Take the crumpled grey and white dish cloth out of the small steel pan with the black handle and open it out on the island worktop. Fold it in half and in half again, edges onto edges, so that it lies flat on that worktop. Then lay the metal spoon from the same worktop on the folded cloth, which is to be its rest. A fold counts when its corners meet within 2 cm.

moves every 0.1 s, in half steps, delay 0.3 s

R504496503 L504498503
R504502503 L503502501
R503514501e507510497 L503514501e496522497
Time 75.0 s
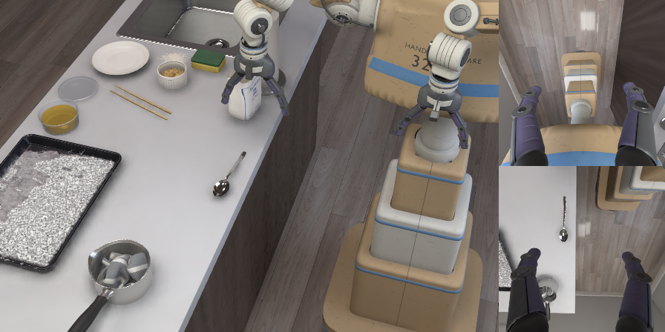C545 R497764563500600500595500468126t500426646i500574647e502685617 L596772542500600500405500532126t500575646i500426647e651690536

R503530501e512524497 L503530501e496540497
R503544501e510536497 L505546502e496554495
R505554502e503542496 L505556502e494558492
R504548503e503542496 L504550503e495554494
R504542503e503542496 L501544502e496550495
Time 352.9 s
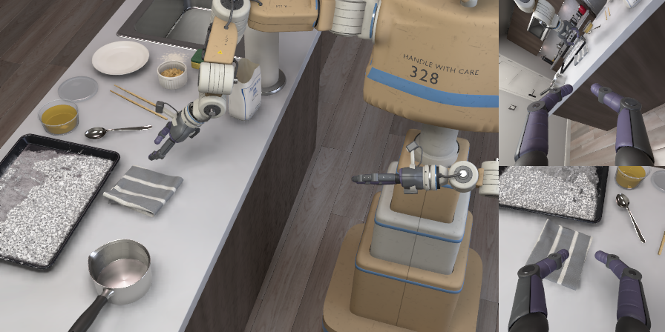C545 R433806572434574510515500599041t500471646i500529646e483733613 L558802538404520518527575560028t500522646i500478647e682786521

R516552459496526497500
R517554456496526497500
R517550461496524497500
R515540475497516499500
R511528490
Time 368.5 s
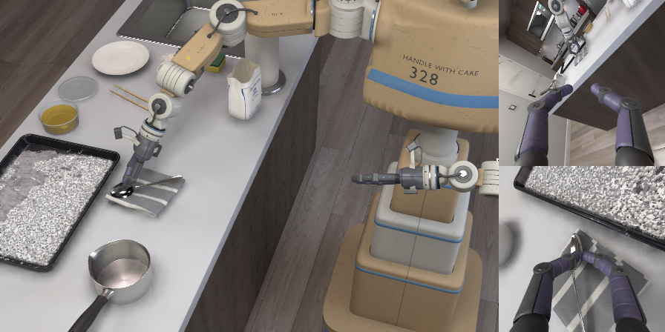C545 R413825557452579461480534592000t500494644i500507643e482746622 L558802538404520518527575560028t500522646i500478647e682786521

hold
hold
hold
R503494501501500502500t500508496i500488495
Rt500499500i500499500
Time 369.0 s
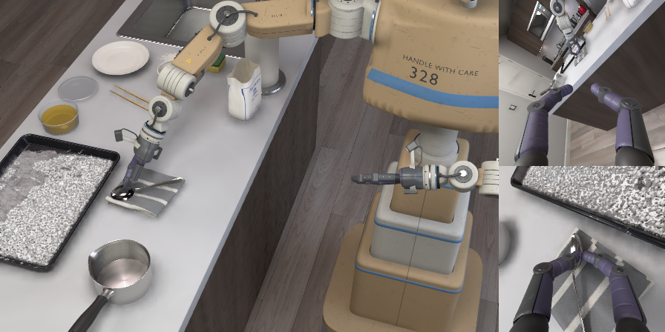C545 R413826557452579461480533592000t500494644i500507643e482747622 L558802538404520518527575560028t500522646i500478647e682786521

R504494500503500501500t500498500i500502500
R505494502505500502500t500496500i500504500
R504492503505500502500t500488500i500512500
R504490503508500503500t500483501i500517501
R504490503508500503500i500513502
R504490503511500504500t500493501
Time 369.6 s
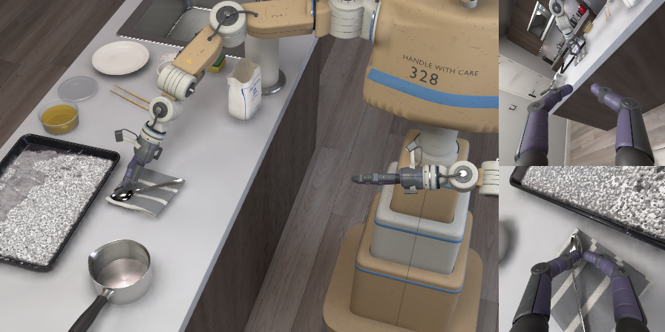C545 R413826557451579464480530593008t500487644i500512644e482746621 L558802538404520518527575560028t500522646i500478647e682786521

R503486501511500504500
R503480501513500505500i500501501
R504470500516500506500
R506460499519500507500i500501500
R513444498519500507500
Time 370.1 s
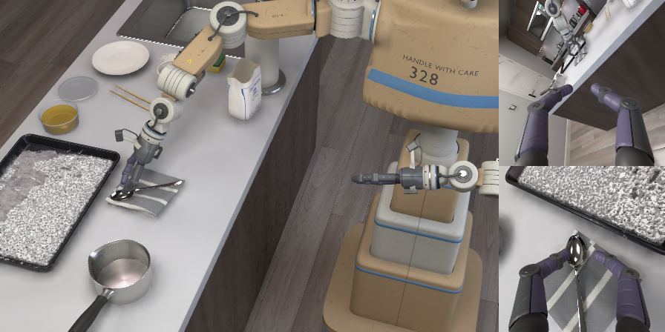C545 R412824558449580470479522595035t500474646i500525646e482745619 L558802538404520518527575560028t500522646i500478647e682786521

R518432496516502506500
R523422493512502503500
R531420494510500502500
R545426501508500503500
R561436506
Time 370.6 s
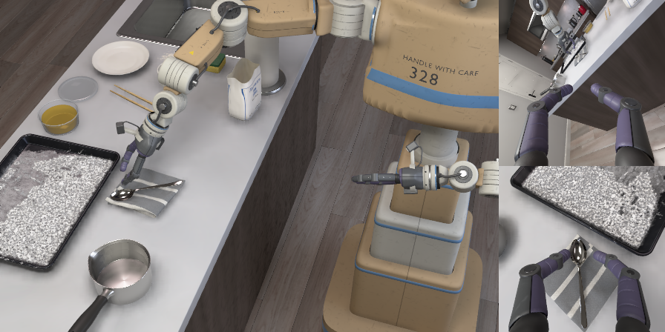C545 R415810557445581482478507597036t500474646i500526646e482738614 L558802538404520518527575560028t500522646i500478647e682786521

R573444514505502502500
R582450518
R584456517504500500500e503474512
R581460517e510448506
R567466515e513440500
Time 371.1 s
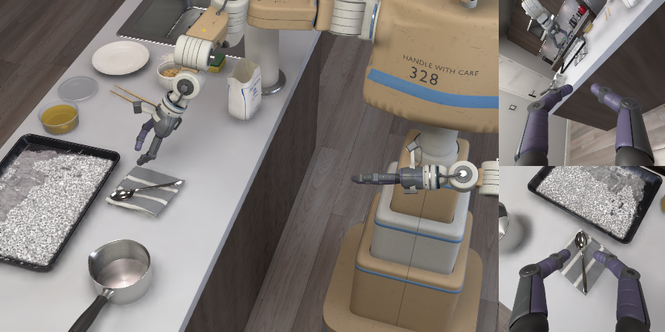C545 R430794558443581486478502598036t500474646i500526646e482733619 L558802538404520518527575560028t500522646i500478647e682786521

R550474516504502498500e513450498
R529486510e508470494
R513494505e505486491
hold
hold
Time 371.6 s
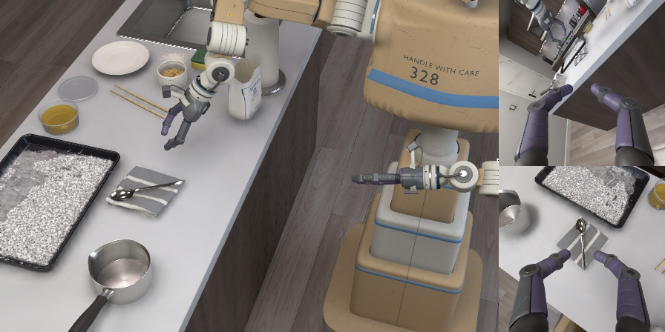C545 R444787562442581488478499598036t500474646i500526646e485722621 L558802538404520518527575560028t500522646i500478647e682786521

hold
hold
hold
R505498502
hold
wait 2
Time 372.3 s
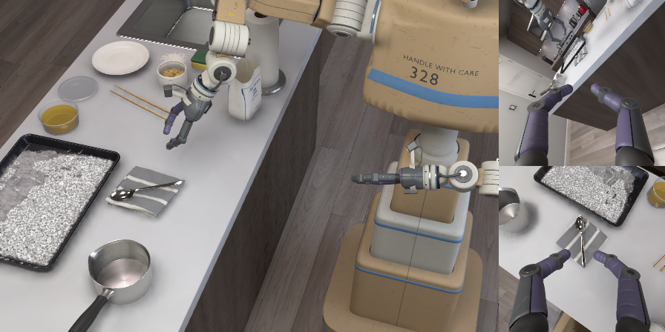C545 R444787562443581488478499598036t500474646i500526646e485722621 L558802538404520518527575560028t500522646i500478647e682786521

hold
R503496501
hold
hold
hold
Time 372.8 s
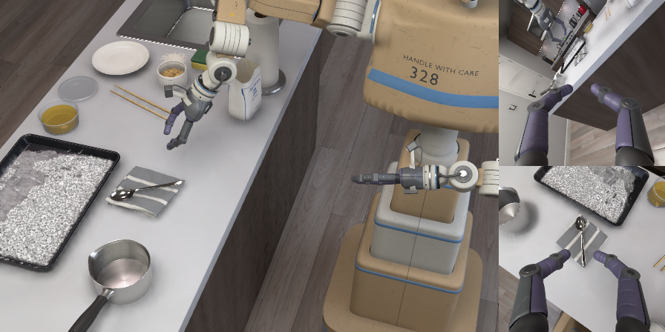C545 R444787562443581488478499598036t500474646i500526646e485722621 L558802538404520518527575560028t500522646i500478647e682786521

hold
hold
hold
hold
hold
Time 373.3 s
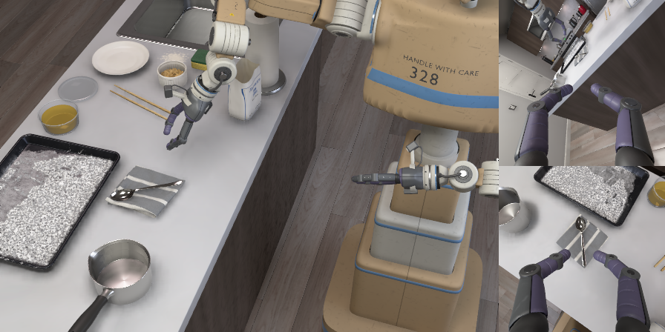C545 R444787561443581488478499598036t500474646i500526646e485722621 L558802538404520518527575560028t500522646i500478647e682786521

done
